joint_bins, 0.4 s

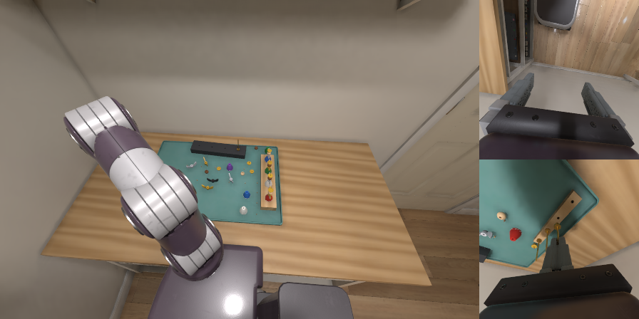R joints 41 10 48 99 -9 3 9, 358 -454 909, 25 -23 -94, 67 75 -1, 3. L joints -16 9 14 103 0 53 16, 405 88 1074, 0 0 -100, 0 100 0, 94. Torso joints 721. Base. Head -86 52. Camera -52 -77 1590, 4 -61 -79, -100 -7 0

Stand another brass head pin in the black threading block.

154 118 113 140 168 140 81 9 128 128 128 128 128 129 128 255 127 128 128 128 128 128
